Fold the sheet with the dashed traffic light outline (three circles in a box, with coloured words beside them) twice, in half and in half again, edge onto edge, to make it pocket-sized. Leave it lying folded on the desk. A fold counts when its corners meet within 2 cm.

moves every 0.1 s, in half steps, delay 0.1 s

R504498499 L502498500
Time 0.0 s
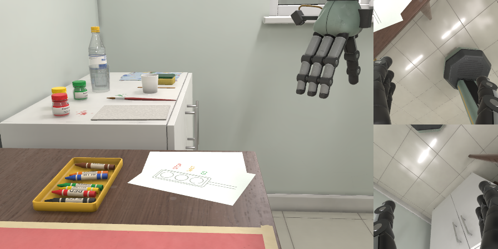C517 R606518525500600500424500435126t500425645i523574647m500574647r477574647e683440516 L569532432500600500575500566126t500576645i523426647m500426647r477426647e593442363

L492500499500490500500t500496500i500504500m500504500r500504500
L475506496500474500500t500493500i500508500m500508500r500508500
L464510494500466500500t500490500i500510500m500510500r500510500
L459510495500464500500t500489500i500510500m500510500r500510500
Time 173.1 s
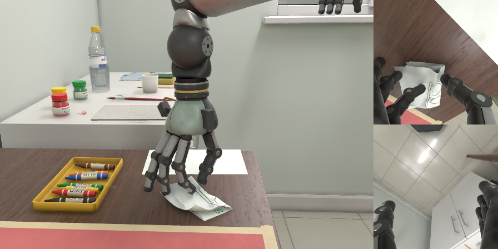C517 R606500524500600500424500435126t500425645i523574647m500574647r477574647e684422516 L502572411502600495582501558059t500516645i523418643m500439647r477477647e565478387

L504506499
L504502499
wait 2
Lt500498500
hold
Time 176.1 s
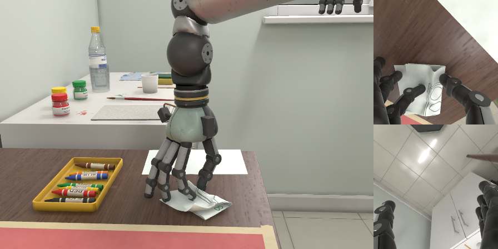C517 R606500524500600500424500435126t500425645i523574647m500574647r477574647e683422516 L502574411503600496582500558057t500514645i523418643m500439647r477477647e565480389

Lt500505501
hold
L504502499
Lt500505501
L504504501
Lt500503501
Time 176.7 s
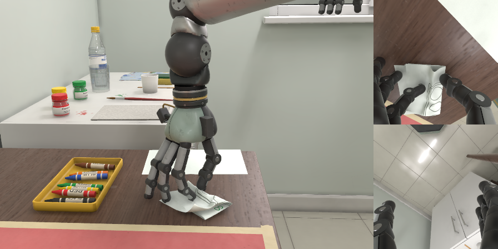C517 R606500524500600500424500435126t500425645i523574647m500574647r477574647e683422516 L502574411504600496582499558058t500515644i523418643m500439647r477477647e565480389

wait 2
Lt500502502
L504504499502500500500
hold
Lt500502502
hold
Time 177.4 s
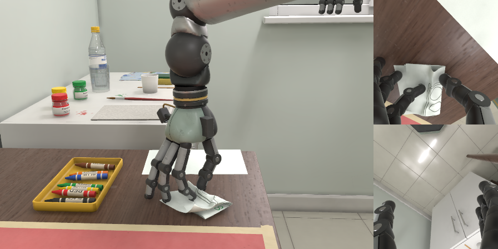C517 R606500524500600500424500435126t500425645i523574647m500574647r477574647e683422516 L502574411504600497582499558056t500513645i523418643m500439647r477477647e565480389

Lt500503502
L502504500t500504502
Lt500505501
Lt500506501
Lt500506500
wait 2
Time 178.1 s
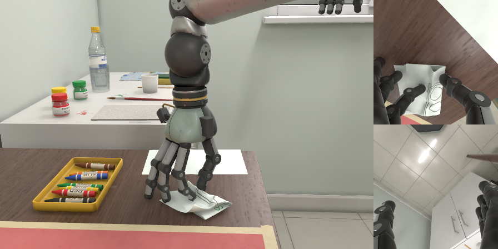C517 R606500524500600500424500435126t500425645i523574647m500574647r477574647e683422516 L502574411504600497582499558058t500515645i523418643m500439647r477477647e565480389

Lt500503501
Lt500501501m500510501
Lt500498502
Lt500496502
Lt500494501
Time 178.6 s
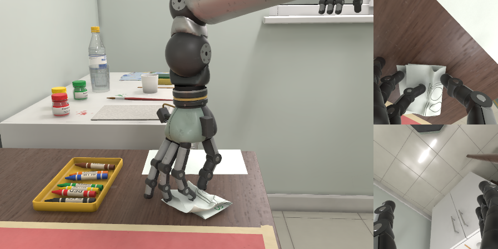C517 R606500524500600500424500435126t500425645i523574647m500574647r477574647e683422516 L502574411503600497582499558054t500516645i523418643m500444647r477477647e565480389

Lt500494500m500505500
Lm500505500
Lt500498498m500506500
Lt500500497m500506500
Lt500503496m500506500
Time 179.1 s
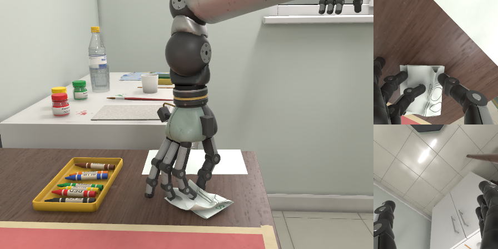C517 R606500524500600500424500435126t500425645i523574647m500574647r477574647e683422516 L502574411504600497582499558045t500512645i523418643m500449647r477477647e565480389

Lt500504497
Lt500503500
Lt500501502
hold
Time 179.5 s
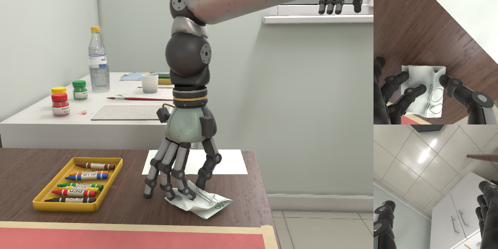C517 R606500524500600500424500435126t500425645i523574647m500574647r477574647e683422516 L502574411503600496582500558047t500515644i523418643m500450647r477479646e565480389

Lm500510499
Lm500512499
Lt500499501m500514499
Lt500499502m500506501
L506502497500500498500m500500501
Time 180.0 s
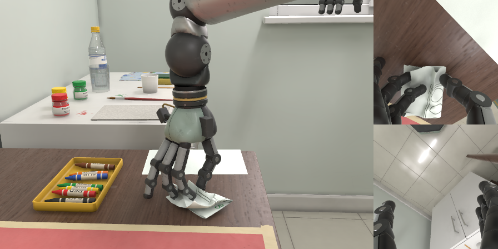C517 R606500524500600500424500435126t500425645i523574647m500574647r477574647e683422516 L502574411503600497582499558040t500515644i523418643m500457646r477479646e565480389

Lt500500502m500498501
L506504497m500498500
Lt500502500
Lt500504500
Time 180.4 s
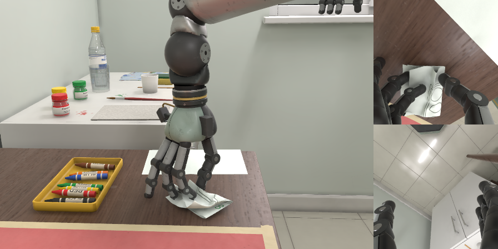C517 R606500524500600500424500435126t500425645i523574647m500574647r477574647e683422516 L502574411504600497582499558041t500513645i523418643m500454646r477478646e565480390

Lt500505499
Lt500506498
Lt500506499m500499501
Lt500503500
Lt500498501
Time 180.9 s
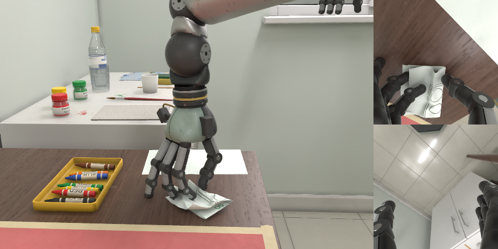C517 R606500524500600500424500435126t500425645i523574647m500574647r477574647e683422516 L502574411503600496582499558046t500519644i523418643m500454646r477478646e565480389

Lt500496501m500498502
L504502497
L504500497
L506498497m500497500
L506496497m500496499
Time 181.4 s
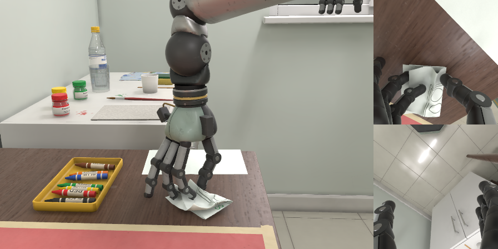C517 R606500524500600500424500435126t500425645i523574647m500574647r477574647e683422516 L502574411503600496582499558043t500515645i523418643m500454648r477478646e565480389

Lm500497498
Lm500500499
Lm500502500
L504496499
